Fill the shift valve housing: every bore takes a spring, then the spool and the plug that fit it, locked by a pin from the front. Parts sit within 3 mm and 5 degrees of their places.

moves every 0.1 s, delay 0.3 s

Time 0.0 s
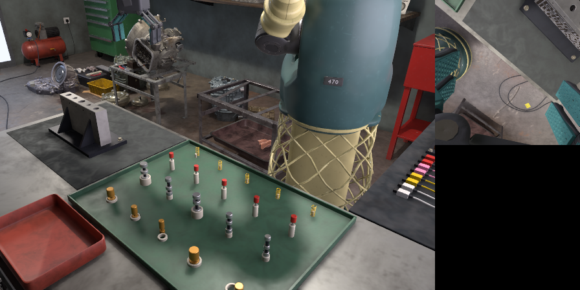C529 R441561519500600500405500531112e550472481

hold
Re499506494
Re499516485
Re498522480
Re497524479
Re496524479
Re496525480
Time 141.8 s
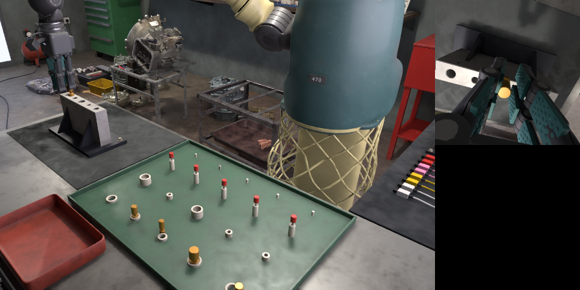C529 R387586499501600499426501568016e452483590

R492503514e498503508
R496503508e498502504
Re499501501
R500499501
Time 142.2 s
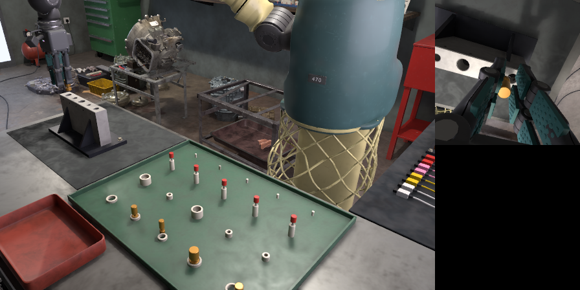C529 R380587513500600499426501568016e451486600

hold
hold
R501499499
hold
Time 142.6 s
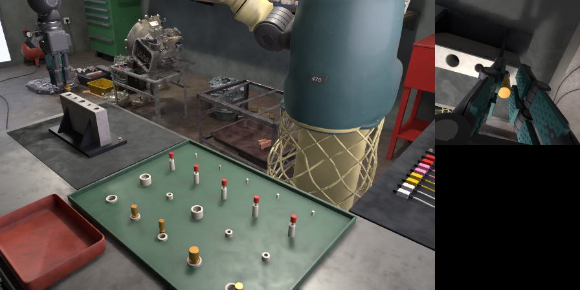C529 R379588515500600500426500568016e450486602

R502499499
R502499498
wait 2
R501499501
hold
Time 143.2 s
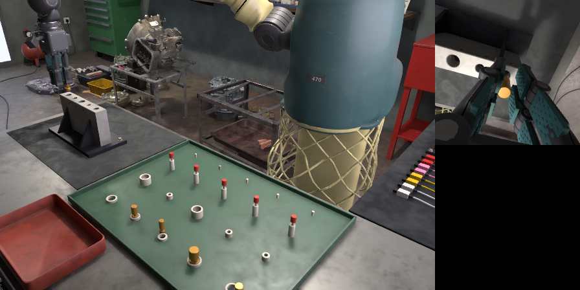C529 R379588515500600500426500568016e450486601

R500502500501500501500
R499507500
R500510499501500501500
R501509500
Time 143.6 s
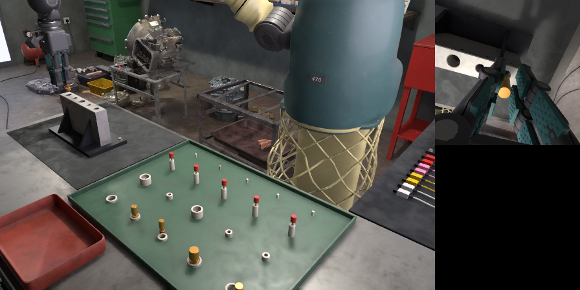C529 R379588515500600500426500568016e451486601

R502509500
R502512499
R502514499
R501510499e496506500
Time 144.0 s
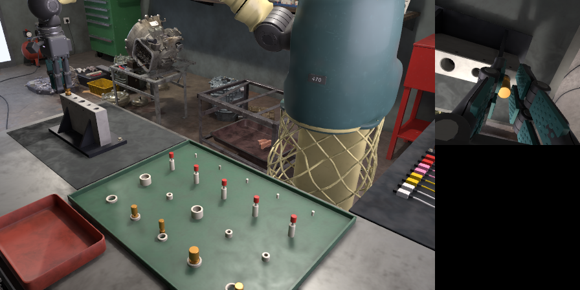C529 R379592515499600501426498568016e450487599

R501505499
hold
hold
hold
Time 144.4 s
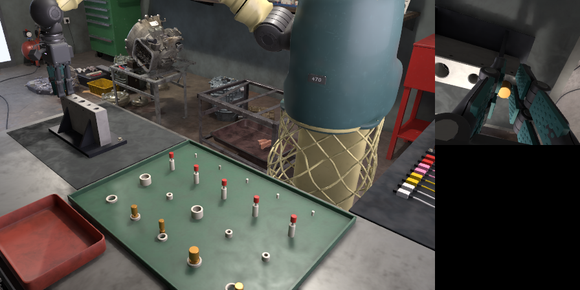C529 R379597514499600501426498568016e449488598

hold
R501498499500500500515
R501498499500500500514
R501499499
R501500501
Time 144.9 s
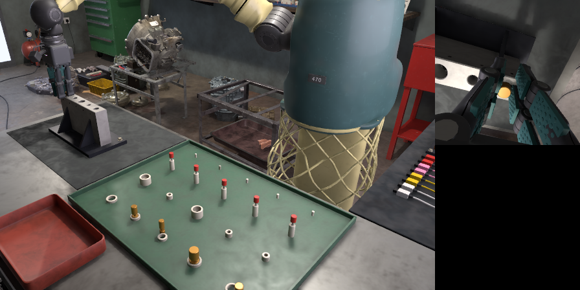C529 R379598514499600501426498568016e448489598

R501499501
R501493500
R502487498
R506486492
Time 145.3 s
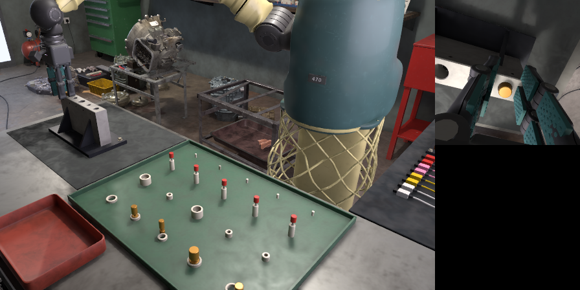C529 R379598514499600501426498568030e448489598

R511490485
R517494475
R522497466e504494479
R527499459e504494474
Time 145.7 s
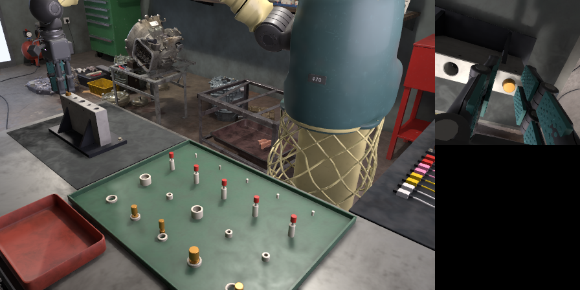C529 R381593512499600501426498568030e450487598

R530499456e505493469
R530499455e506493468
R531499454
R530498453499500500500
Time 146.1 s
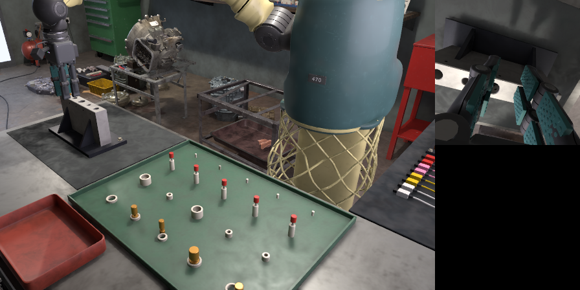C529 R390592497499600502426498568030e452484588

R531497452
R531498453499500499500e508499465
R530500454e507502467
R529505456e508503466
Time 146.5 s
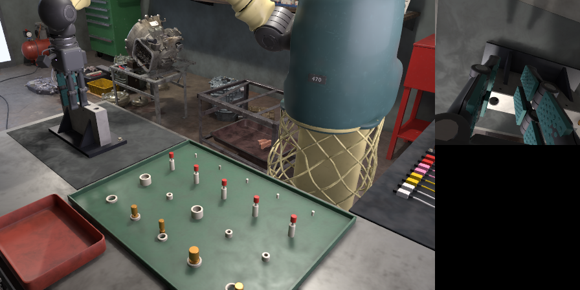C529 R403592477499600501426498568030e455481573

R530508456e510503463
R530511456e510505463
R528513456e509508463
R528516455e510511460
